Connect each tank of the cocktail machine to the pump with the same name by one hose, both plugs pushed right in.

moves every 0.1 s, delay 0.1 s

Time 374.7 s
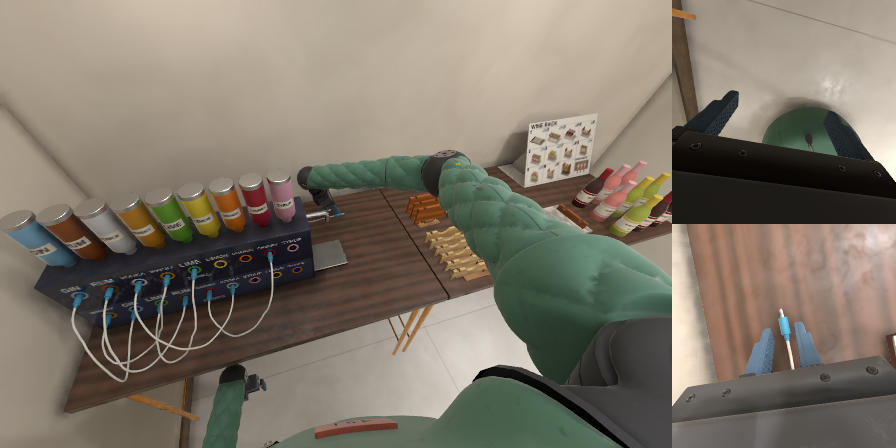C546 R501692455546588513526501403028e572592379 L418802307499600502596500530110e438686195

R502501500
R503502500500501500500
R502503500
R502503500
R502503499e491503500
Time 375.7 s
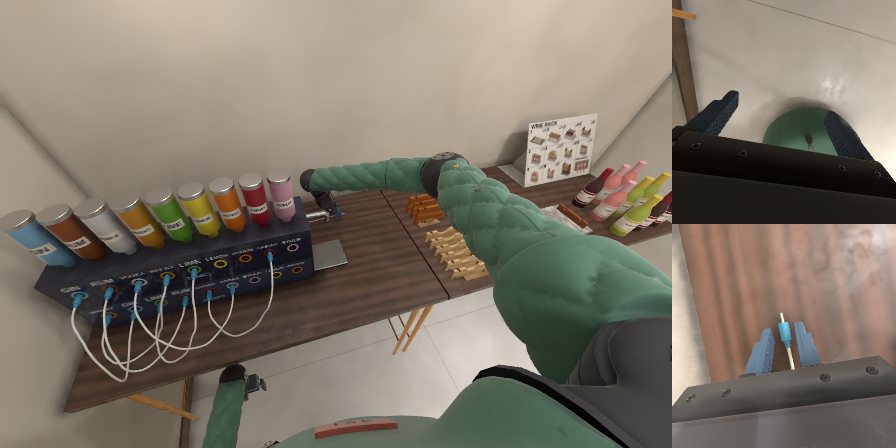C546 R503696456546588512525501403028e571593379 L417802307499600502596500530110e438686195

R501505499
R500504498
R500504498
R500504499
R501504499
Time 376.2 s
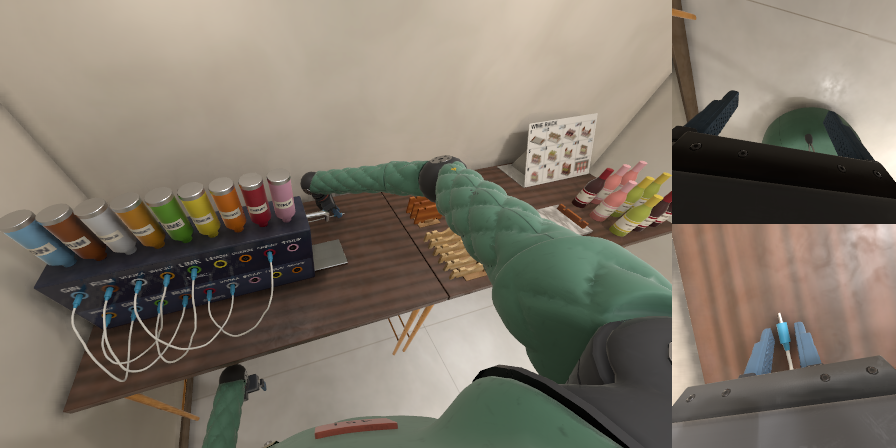C546 R504699456546588512524501403028e571595378 L417802307499600502596500530110e438686195

R500503499
R500503499
hold
R500498499
hold
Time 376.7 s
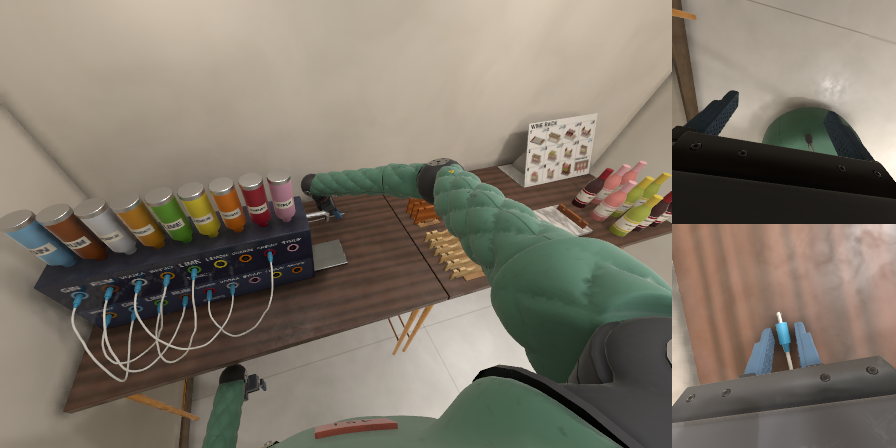C546 R504701457546588512524501403028e570597378 L417802307499600502596500530110e438686195

hold
R500498498
hold
hold
R500498499500500500472
hold
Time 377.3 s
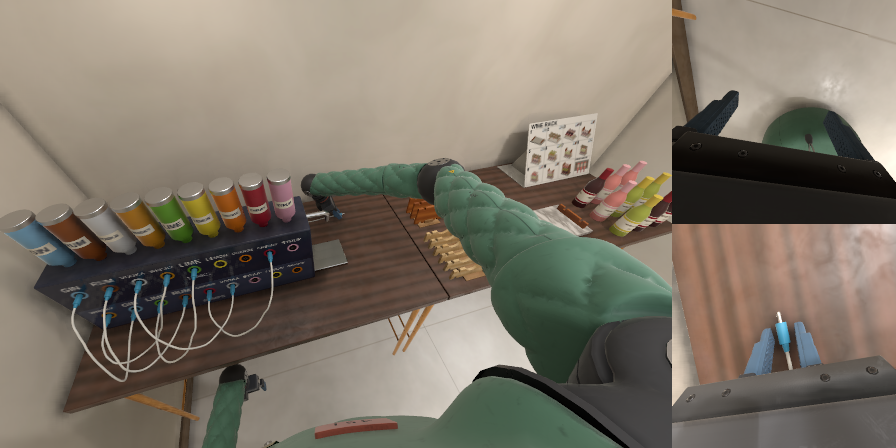C546 R504701456546588512524501403028e570596378 L418802307499600502596500530110e438686195

R500497499
hold
hold
hold
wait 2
R500487499
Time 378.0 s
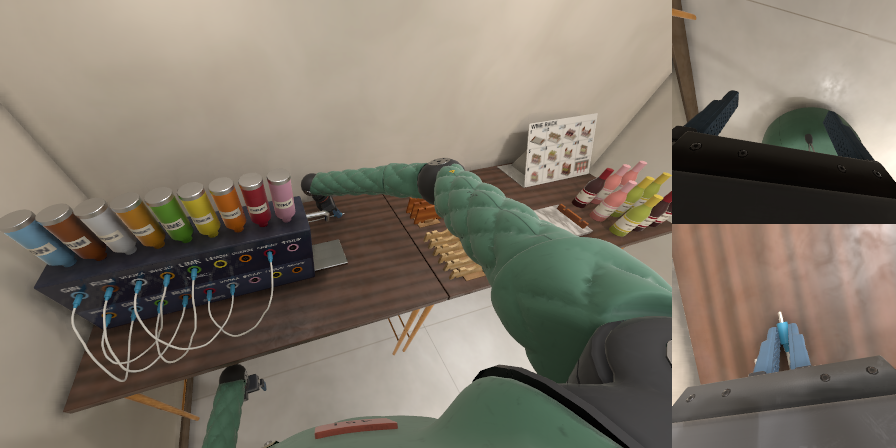C546 R504701456546588512524501403013e570596378 L418802307499600502596500530110e438686195

R501474499
R503463500501499500500
R505459501e510481505
R508459502500498500500
R510462502499497500500
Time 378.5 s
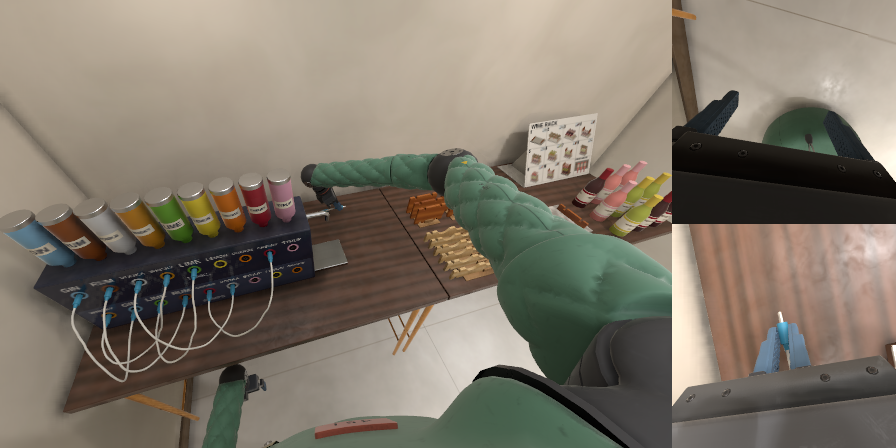C546 R505687457546588514526502403013e576589380 L418802307499600502596500530110e438686195

R516465502499497500500e515482502
R521467502500496500500
R526468504500496500500
R530469505500496500500
R533470506500496500500
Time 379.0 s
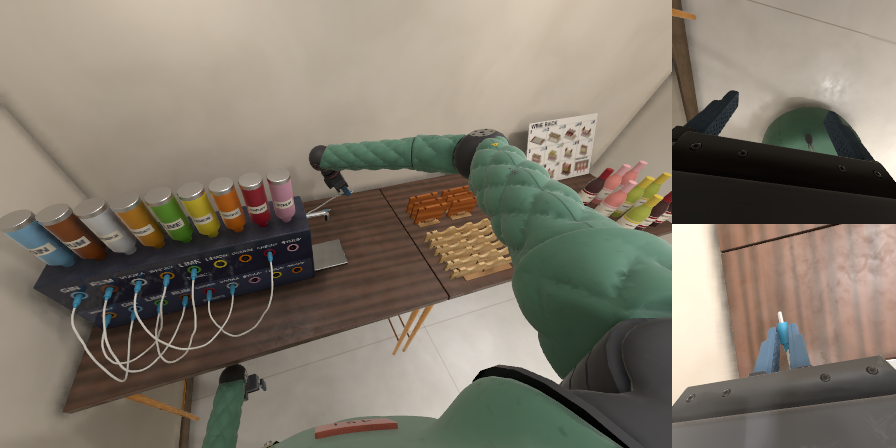C546 R513671458545588516531501405013e590578380 L417802307499600502596500530110e438686195

R535470505500496499500e525483496
R534471504500496499500
R533468504500495500500
R530469502500495500500
R529466502500494500500e523483493
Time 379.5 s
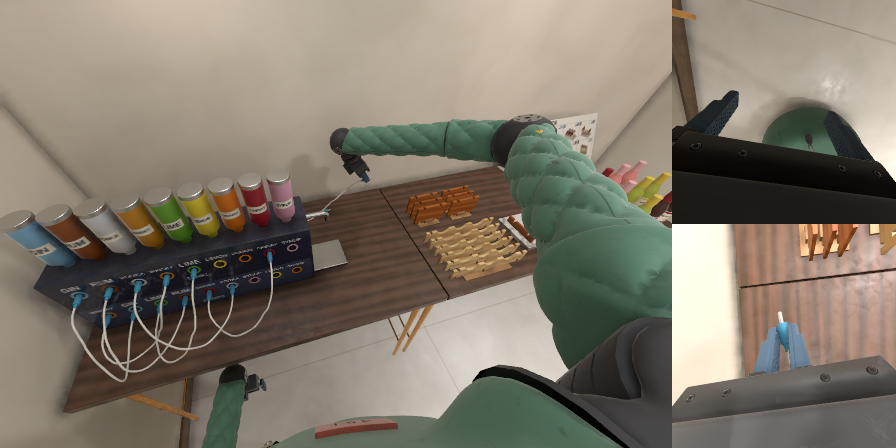C546 R532655461543588520540501408013e607569376 L417802307499600502596501530110e438686195

R527463500500491500500
R526461500500489500500
R527459499500489500500e527482488
R527455500500488500500
R524456499500488499500
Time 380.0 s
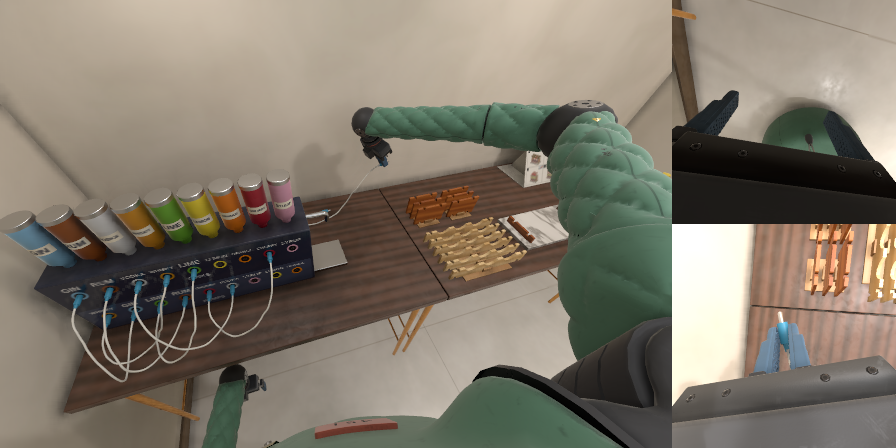C546 R548636461539588527555502416013e624559369 L417802307499600502596500530110e437686195

R522458498500488499500
R518463496500488500500e520486486
R515468494500488500500
R510473492500487500500
R505479489500486500500
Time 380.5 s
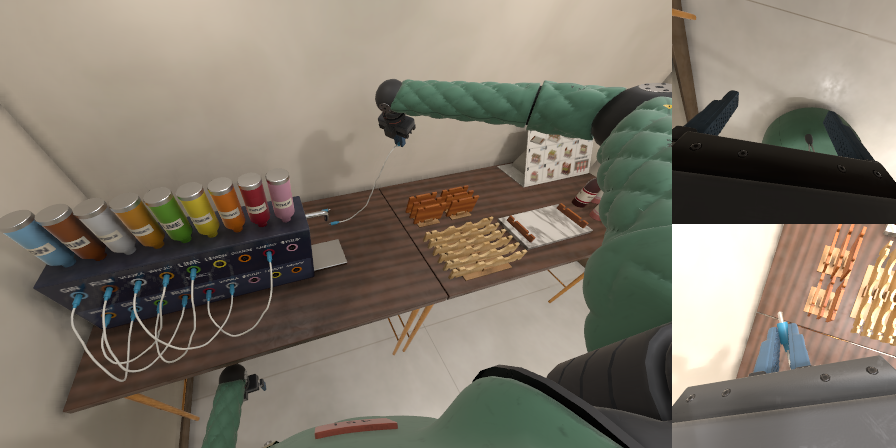C546 R559615460532588536572501431013e639549360 L417802307499600502596500530110e437686195

R501484488500485500500
R498485488500484500500
R497485487500483500500e513495489
R496486486500482500500
R496487485500482500500
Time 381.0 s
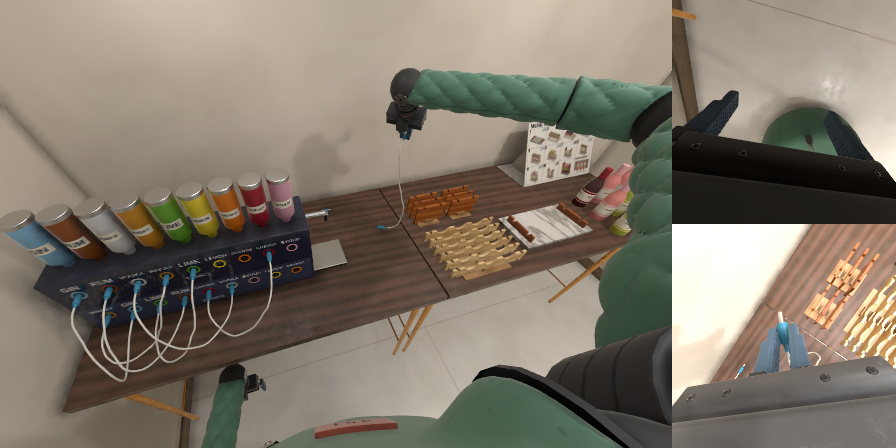C546 R561607453521588543589501454013e649547352 L416802307499600502596501530110e437686196

R495489485499483500500
R494488485500482500500
R492489485500483500500
R492490485500483500500
R491490484500483500500
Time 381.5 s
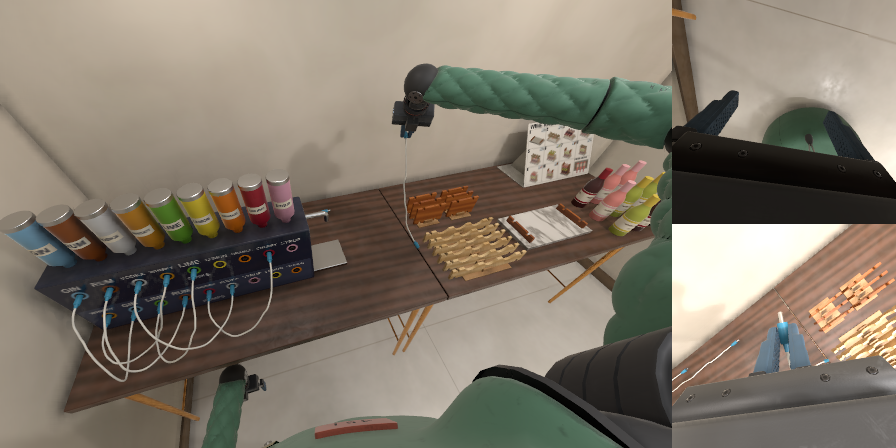C546 R560602446506588548599501486013e656547345 L416802308499600502596501530110e437686196

R491491484500483501500e508498491
R490492484500482500500
R490493484500482500500
R490495484500482500500
R490496485499483500500
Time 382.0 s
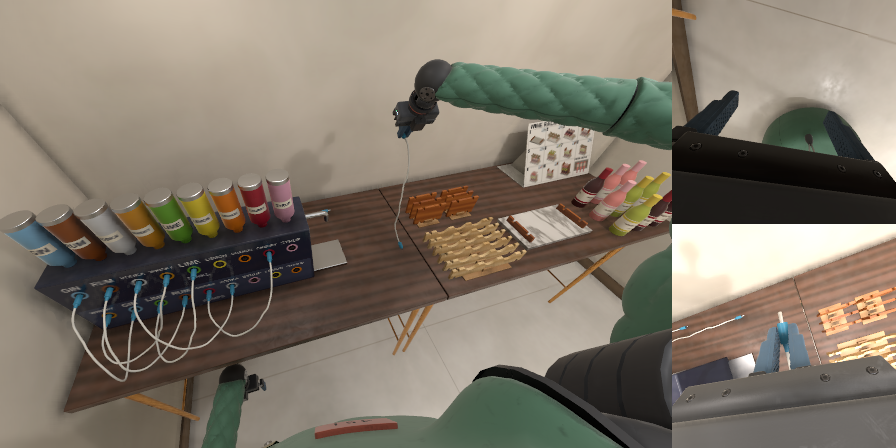C546 R556598438490588547598501518013e662546339 L416802308499600502596501530110e437686196

R490497485499483500500
R489497484500482500500
R490498485500483500500
R490498485500482500500
R489498485500482501500e501499498
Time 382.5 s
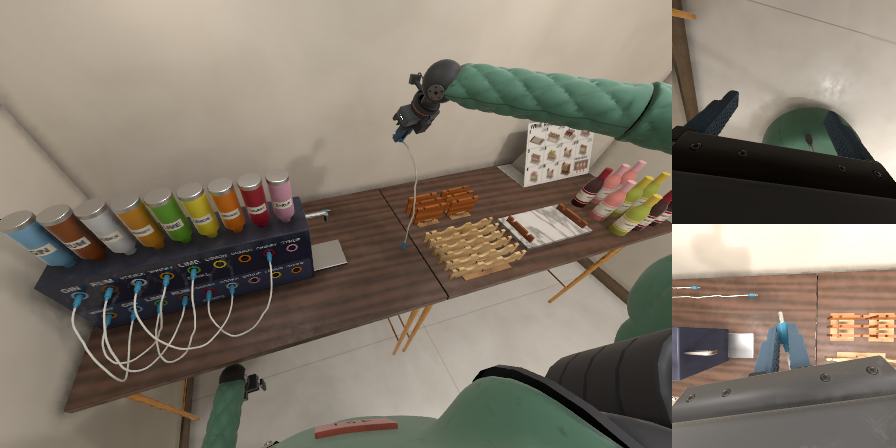C546 R552598431476588541588501548013e665547335 L416802308499600502596501530110e437686196

R488498485500482501500
R487498486500483500500
R486499486500483500500
R486499486500483500500
R486499485500482500500
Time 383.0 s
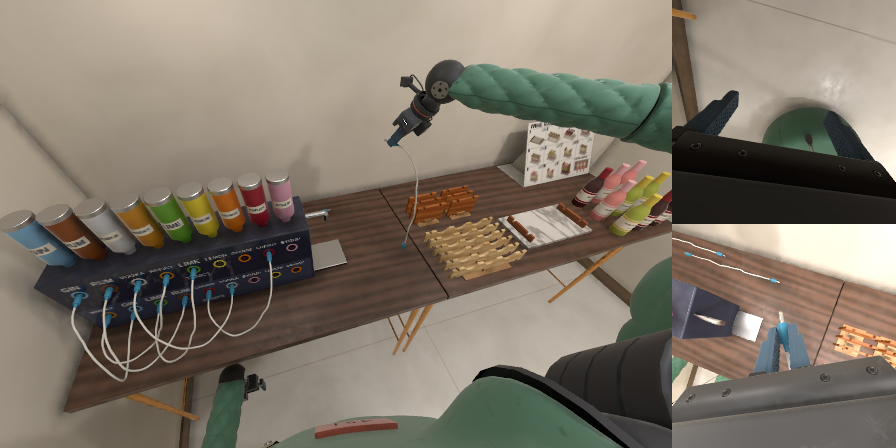C546 R547597425464588532567501574013e666547334 L416802308499600502596501530110e437686196

R486499485500482500500
R485500484500483500500
R484500484500483500500
R483500483500482500500e491499510
R482499484500483500500
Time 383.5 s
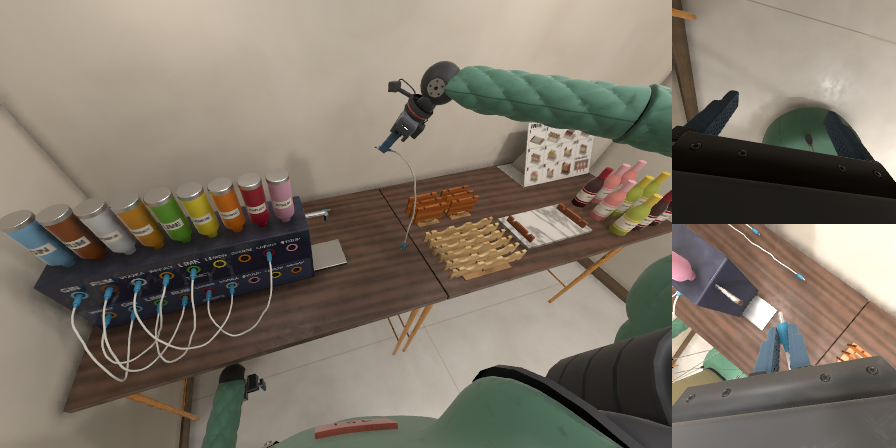C546 R541598418456588518540501592013e664548336 L416802308499600502596501530110e437686196

R481499483500483500500
R480501483500484500500
R478509482500488500500
R475518481500490500500
R473527481500491500500e484507517
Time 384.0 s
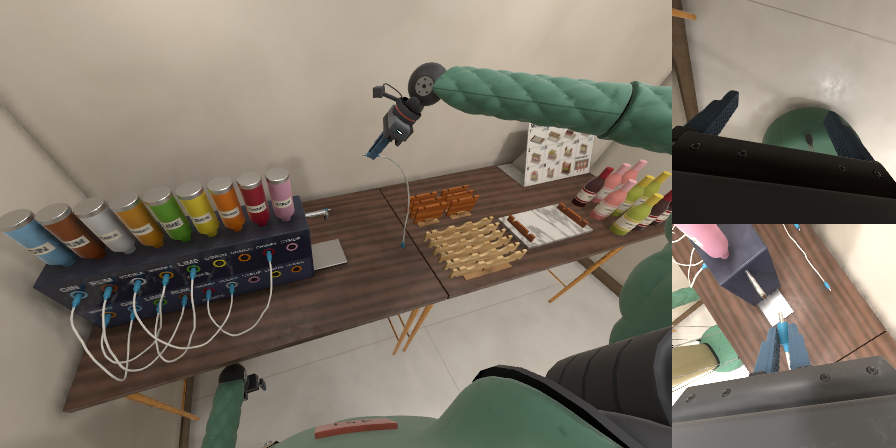C546 R531600411452588505512501599013e660548341 L416801308499600502596501530110e437686196

R473530483500492500500
R478525485500494500500
R484518488500495500500
R492507493
R497501496
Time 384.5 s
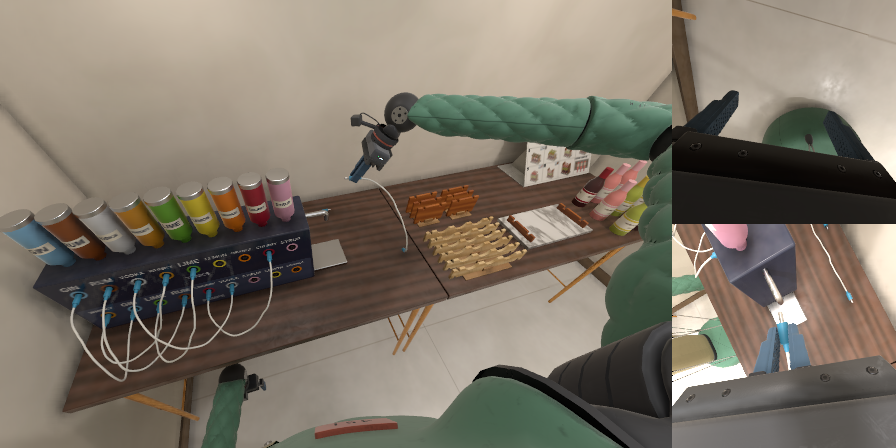C546 R520614404452588498499501600013e654552347 L417802308499600502596501530110e437686196

hold
hold
hold
hold
hold
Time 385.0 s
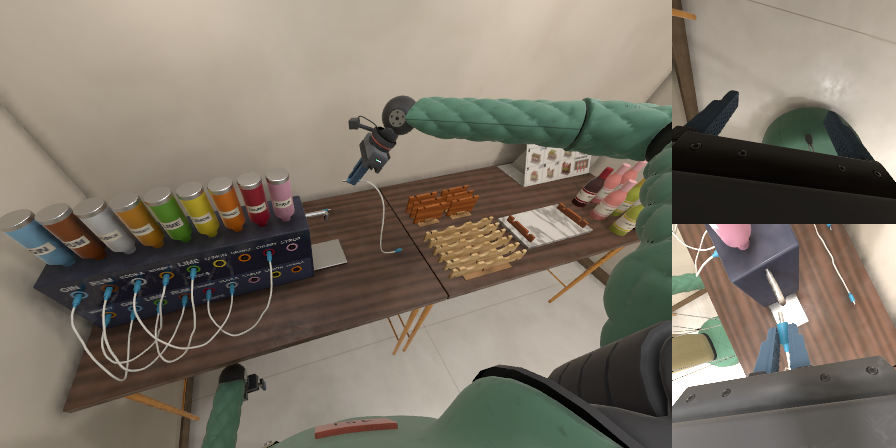C546 R519614404452588498498501600013e653552348 L417801308499600502596501530110e437686196

R498499498
hold
hold
hold
R496501494
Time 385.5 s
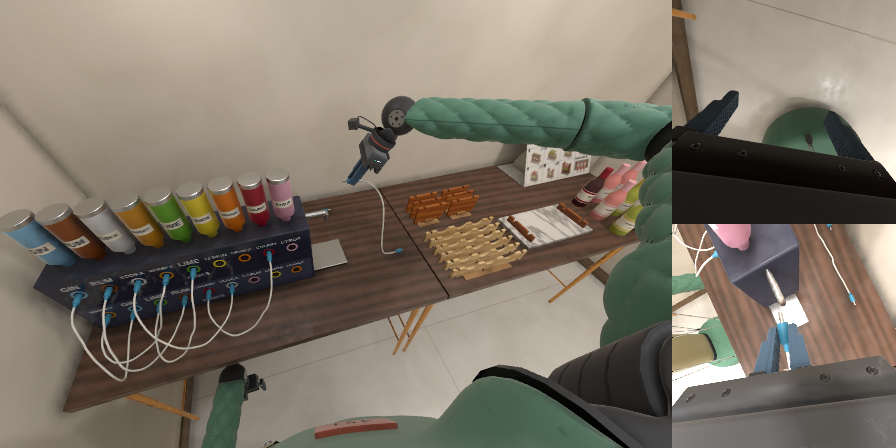C546 R518614404452588498498501600013e653552348 L417801308499600502596501530110e437686196

R493506489
R489511485500499500500
R487513483
R486514481500499500500
R486514480e490503508
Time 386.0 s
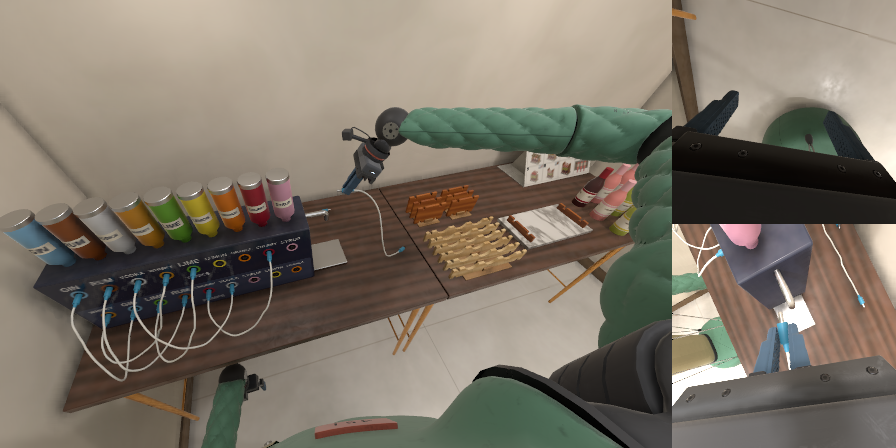C546 R514620398452588498497501600013e652554349 L417802308499600502596501530110e437686196

R487514481500499500500
R488515481
R488518481500499500500
R488516483
R488516482499500500500
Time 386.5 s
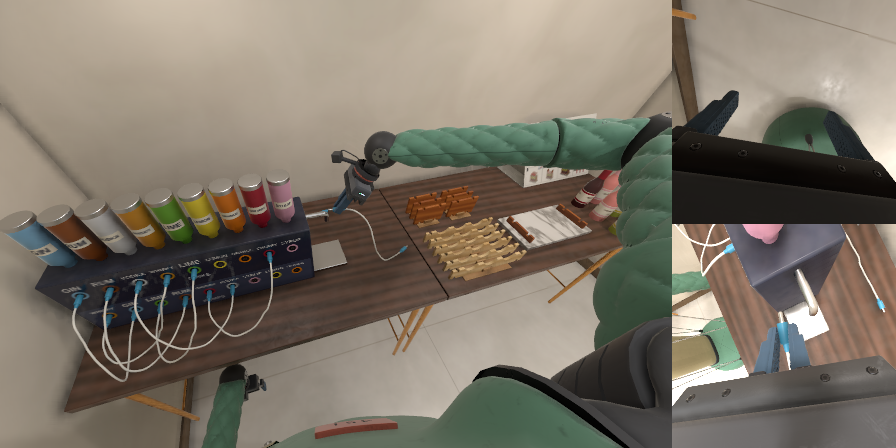C546 R507630388452588497495501600013e649558352 L417803308499600502596501530110e437686196

R488515481498503500500
R489515480497505500500
R490515480496505500500e493506506
R490517479495506500500
R490516480496506500500
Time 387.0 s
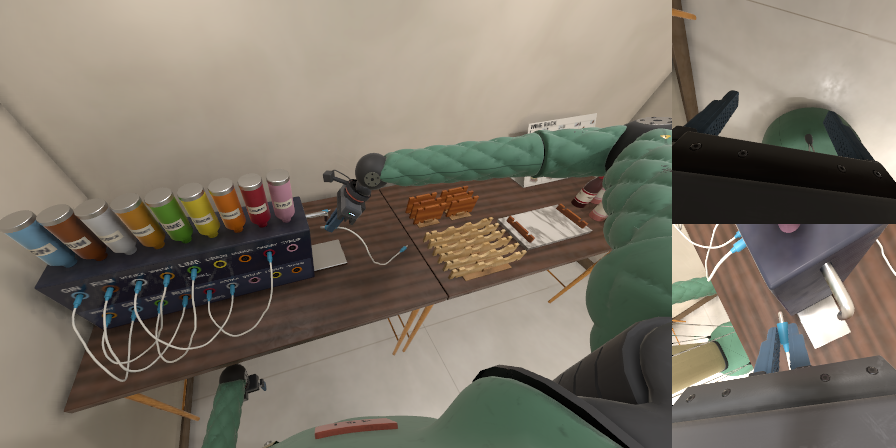C546 R502639379451587495502507600013e645561355 L417802308499600502596501530110e437686196

R490517480496506500500
R490518481496506500500
R490518482496506500500
R490517484496506500500
R489517484495507501500
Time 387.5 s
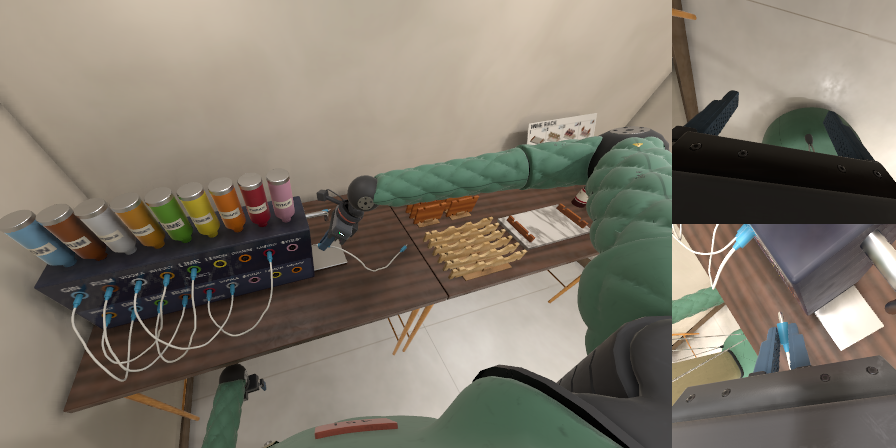C546 R497649369451587494513514598013e641567358 L417802308499600502596501530110e437686196

R487517485495507501500e489513506
R487517486494508502500
R487517487493510503500
R487518487492511503500
R486517487493511503500
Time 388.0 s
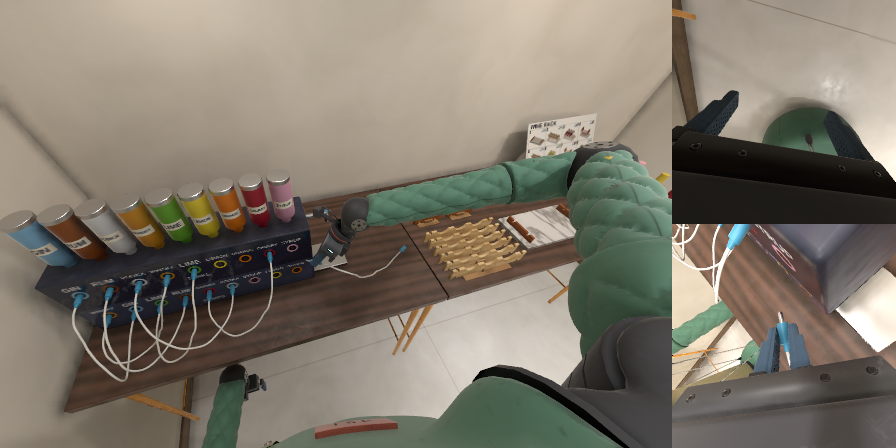C546 R490659361447584492528526592013e637576360 L417802308499600502596501530110e437686196

R486517487493511503500
R486517488493511503500e491520501
R486516489493510503500
R485516490492510503500
R486514493492511503500
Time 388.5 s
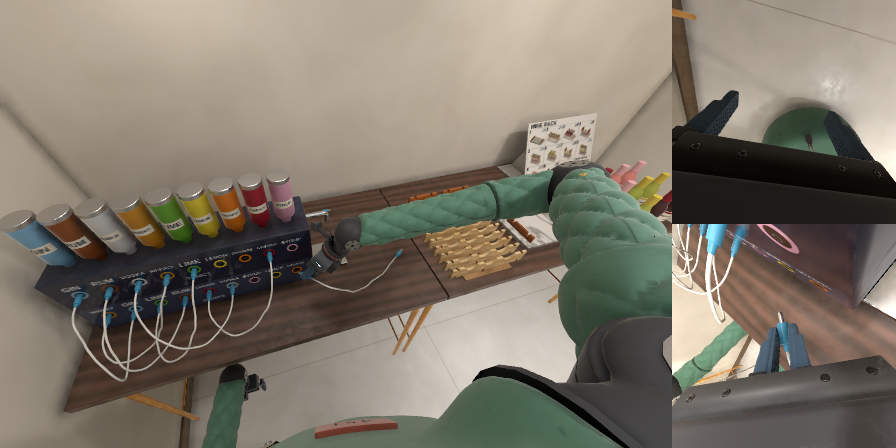C546 R482669355441580492543541581013e633586360 L417802308499600502596501530110e437686196

R487512495493511504500
R488511495495511504500
R488510496496512504500
R488509497496512505500
R488508498496512505500
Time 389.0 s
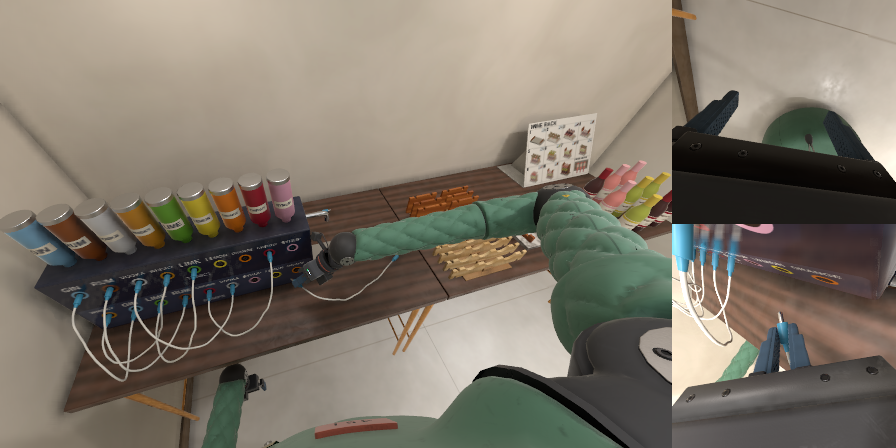C546 R475675353434575496555552565013e630599357 L417802308499600502596501530110e438686196

R489507498496512505500
R489507498496512505500
R490506498496512505500
R489506498496512505500e496527485
R489505498496512505500
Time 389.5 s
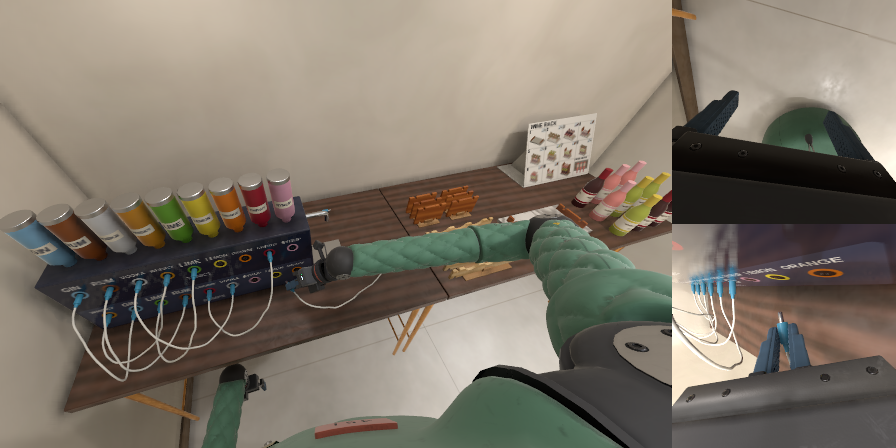C546 R469680352427569505562562547013e630615349 L417802308499600502596500530110e438686196

R489505498496512504500
R488505499498512503500
R487503502500513502500
R487502505500514500500
R486501507500514500500
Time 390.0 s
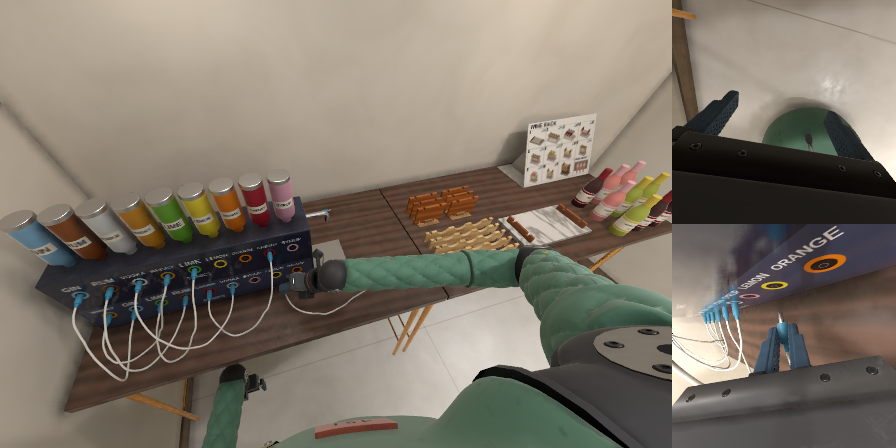C546 R462683353426565519567568529013e626631339 L417802308499600502596500530110e437686197

R488501506501511500500
R492500504501508500500
R495499502
R498499500
hold
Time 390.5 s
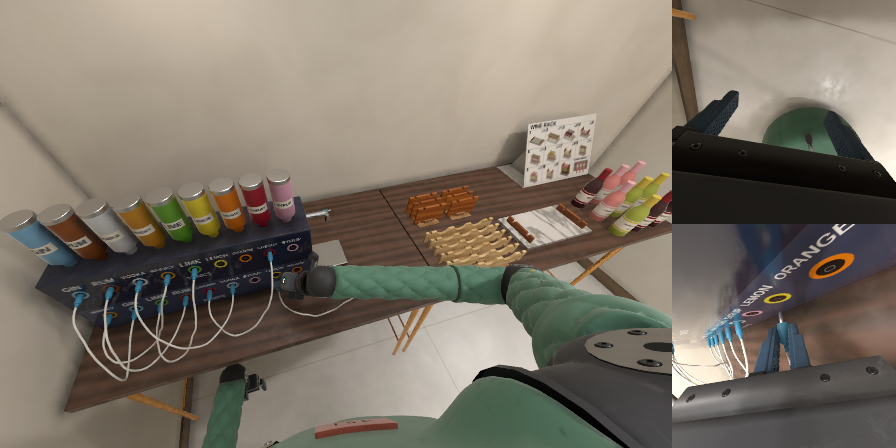C546 R457684356430565530571568519013e620643332 L417802308499600502596500530110e438686197

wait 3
R499499500500500499500
R498500501
R497500503e496497508
R497499504
R498498504
